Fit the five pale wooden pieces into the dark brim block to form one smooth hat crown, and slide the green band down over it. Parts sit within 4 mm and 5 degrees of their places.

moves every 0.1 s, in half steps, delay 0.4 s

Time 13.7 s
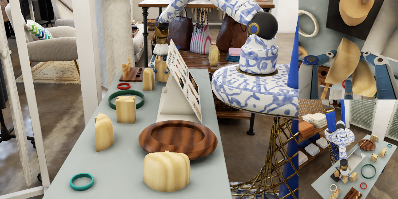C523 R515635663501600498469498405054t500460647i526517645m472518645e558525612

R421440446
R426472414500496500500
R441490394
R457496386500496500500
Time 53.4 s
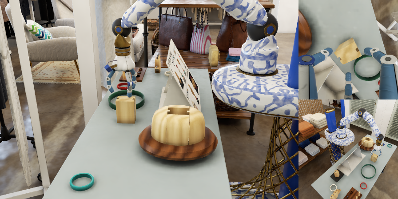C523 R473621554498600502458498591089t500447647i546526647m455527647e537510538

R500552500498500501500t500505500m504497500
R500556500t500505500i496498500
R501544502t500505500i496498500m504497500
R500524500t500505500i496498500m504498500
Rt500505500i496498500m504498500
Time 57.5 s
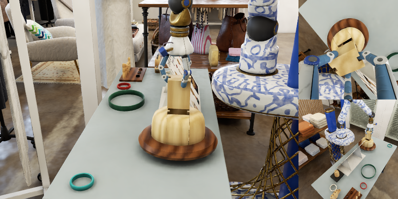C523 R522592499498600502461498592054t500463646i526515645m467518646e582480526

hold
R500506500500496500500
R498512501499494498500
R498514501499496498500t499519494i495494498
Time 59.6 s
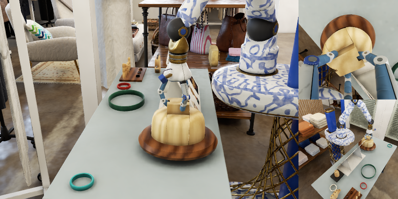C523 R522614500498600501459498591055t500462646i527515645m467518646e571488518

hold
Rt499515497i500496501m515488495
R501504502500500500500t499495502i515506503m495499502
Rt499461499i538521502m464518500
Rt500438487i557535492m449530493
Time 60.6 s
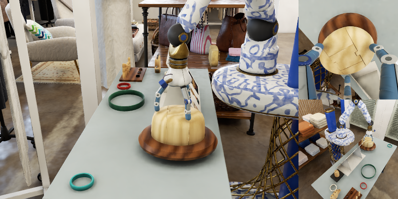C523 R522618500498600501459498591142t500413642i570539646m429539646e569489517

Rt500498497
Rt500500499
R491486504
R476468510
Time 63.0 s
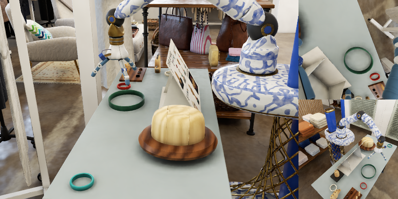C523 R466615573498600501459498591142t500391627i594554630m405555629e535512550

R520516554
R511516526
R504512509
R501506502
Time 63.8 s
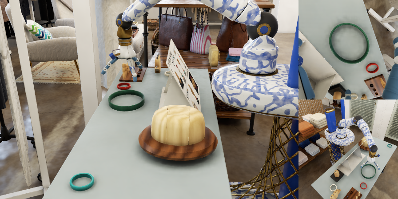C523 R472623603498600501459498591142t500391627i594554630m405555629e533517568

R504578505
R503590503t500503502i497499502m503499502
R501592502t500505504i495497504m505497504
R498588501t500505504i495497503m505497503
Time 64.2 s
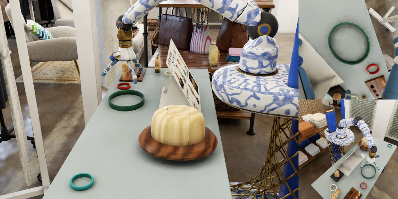C523 R473628603498600501459498591142t500391627i594554630m405555629e533519568

R500570500t500505504i495497503m505497503
R502548499t500505504i496498503m505497503
R501524497t500504504i495497504m505497504
Rt500499500i499500501m501500501
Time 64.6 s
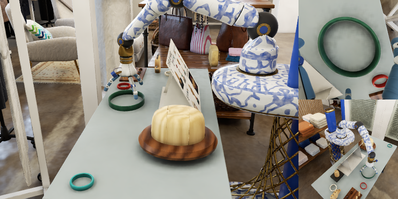C523 R473649604498600501459498591142t500395631i590552633m409552632e527534571

Rt500502501i494496504m505497503
R500502500t500506503i489493507m510494506
Rt500509505i486491509m514492508
Rm512494508
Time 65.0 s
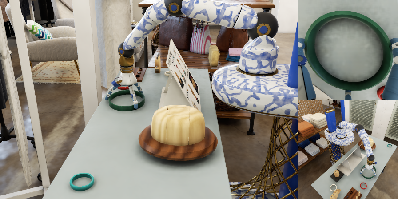C523 R473656603497600501459498591142t500398633i589551633m412551634e526538572

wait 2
R501476497499500498500m512494507
R503444497e506462482
R504410498499500498500e515440483
R502388499
R501378497499498498500
R497380486499494498500
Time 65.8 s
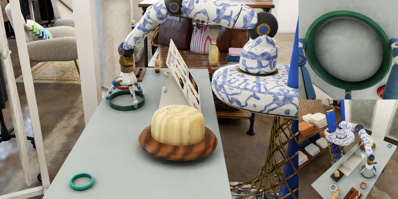C523 R473654603498600501459498591142t500399633i588550634m414549635e526536572

R483402453499482498500
R468428418499470498500
R466454391499464498500
R476472378500462500500i486492508m510495506
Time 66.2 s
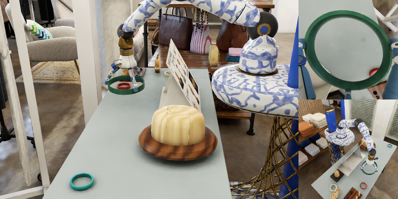C523 R473632603498600501458498591142t500399633i588550634m414549635e531521568

R488474375500460500500
R497472376500458500500
R508468378499458498500
R520466379499460498500
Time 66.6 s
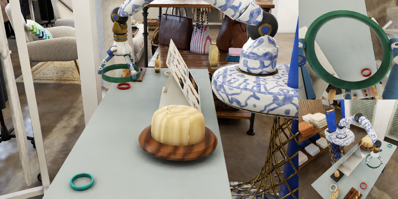C523 R468615587498600500441499581142t500399633i588550634m414549635e534513559

R537470379497460499500
R552472379498460501500
R562476388500460500500
R568482398499460498500
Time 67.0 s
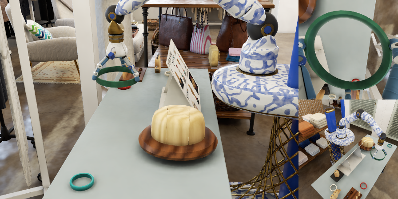C523 R467609560498600500419498558142t500399633i587550634m414549635e538507548

R576492406499460498500
R585502411499460498500t501507504i487492508m511497506
R593514421499460498500
R598524429499460498500
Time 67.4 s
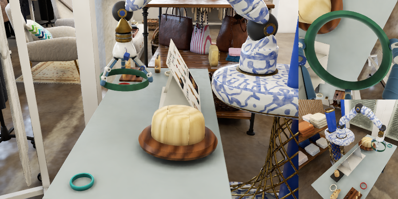C523 R477603533497600500405498531142t500399633i587550634m414549635e548498538

R605530435499460498500
R606534443499462498500
R592540456499468498500
R568542472499474498500
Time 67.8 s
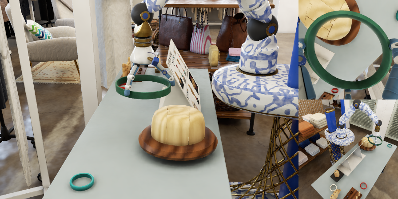C523 R495604514498600499400498500142t500399633i587550634m414549635e558491533

R538536487499486498500
R514526498t501508505m510497506
R503514503
R499506503
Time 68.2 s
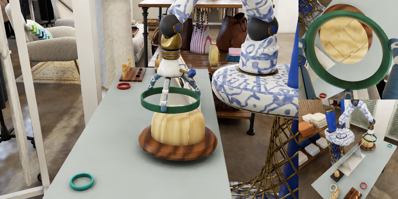C523 R519613501499600498405498470142t500399633i587550634m414549635e565487528

hold
hold
hold
R501520502499500503500
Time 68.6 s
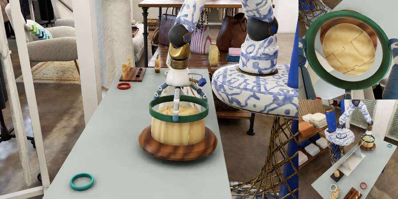C523 R522618500499600498406499466142t500399633i587550634m413549635e563489527

R502544504497498503500
R499554503
R498554501t501508504i486491508
R498544501
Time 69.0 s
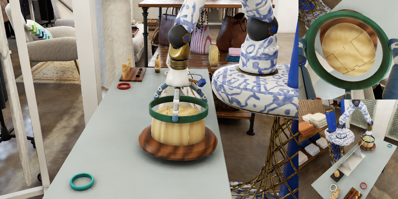C523 R522619500499600498406498466142t500399633i587550634m413549635e563489527

R498532501
R501516502
hold
hold
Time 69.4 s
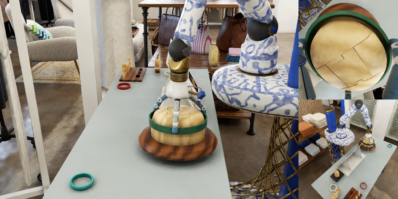C523 R522631500498600497406497466142t500399633i587550634m413550635e557494523

hold
Rt501506504i490493507m508498504
R500498500t500502501i497498502m502499501
Rt500499500i501500500m499500500
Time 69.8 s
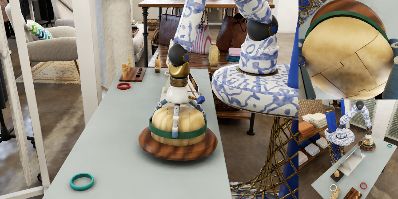C523 R522634500498600497406497466142t500399633i587550634m413550635e554497522

R500498500t500499498i501501499m499501499
Rt500498498i502501499m499501499
Rt500494496i507504495m492505494
Rt500494496i507504495
Ri505503496
hold
Rt500499499m499501499
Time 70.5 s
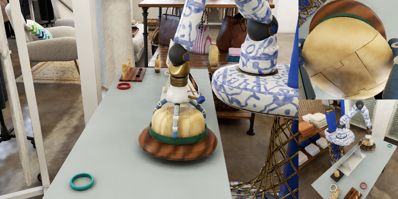C523 R522633500498600497406497466142t500397631i588551634m412550634e554497522

hold
R502498499
R502494499
R502476499
R502454499
R502432499
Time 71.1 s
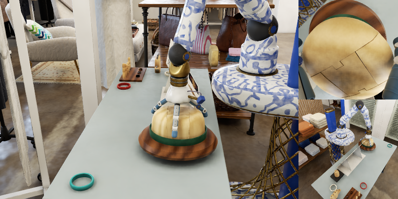C523 R522633500498600497406497466142t500391627i594554630m404555629e554497522

R503420501
R503412503
R503412503
R501426502502500499500
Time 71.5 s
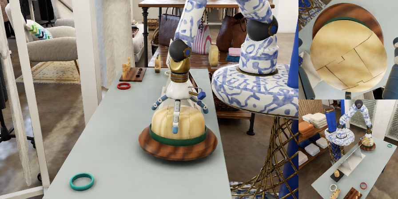C523 R522628500498600497406497466142t500391627i594554630m404555628e558494524

R498450501
R497474499
hold
hold
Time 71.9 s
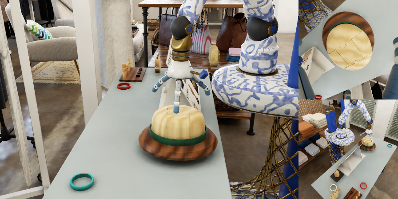C523 R523607500497600496406496466142t500391627i594554630m404555628e571483532

hold
hold
hold
hold
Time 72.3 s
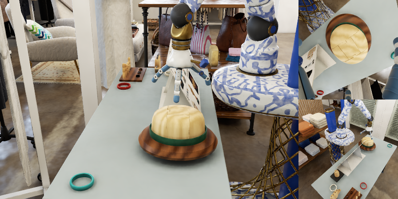C523 R522602500498600497406497466142t500391627i594554630m404555628e573482533

hold
hold
hold
hold
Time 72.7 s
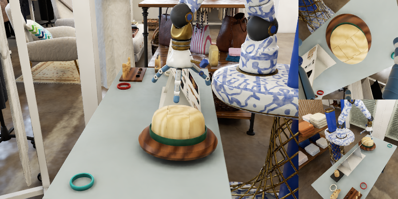C523 R522603500498600497406497466142t500391627i594554630m404555628e573482533

hold
hold
hold
hold
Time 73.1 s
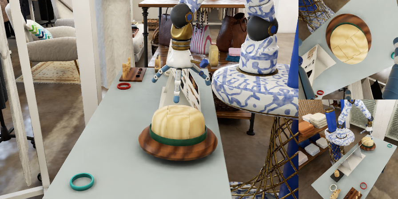C523 R522603500498600497406497466142t500391627i594554630m404555628e573482533

done
